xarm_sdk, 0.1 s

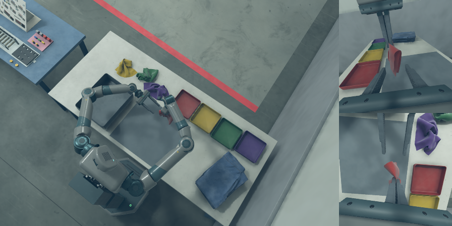R 675 -61 1016, 0 0 -100, 100 -7 0, 3. L 661 51 966, 1 -90 -43, -100 -1 0, 70. Base. Camera 52 -410 2976, 30 16 -94, 59 -81 5
right.set_servo_cartesian([674.8, -61.1, 1016.2, -179.9, 0.2, 86.3])
right.set_gripper_position(17)
left.set_servo_cartesian([660.8, 50.6, 966.0, -179.8, -64.8, -89.4])
left.set_gripper_position(462)
base.move(0.0, 0.0, 0.0)

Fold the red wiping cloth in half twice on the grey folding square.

right.set_servo_cartesian([675.0, -61.0, 1016.3, -179.9, 0.2, 86.3])
right.set_gripper_position(24)
left.set_servo_cartesian([656.2, 17.8, 970.8, -180.1, -65.0, -89.5])
left.set_gripper_position(425)
base.move(-0.1, 0.0, 0.0)
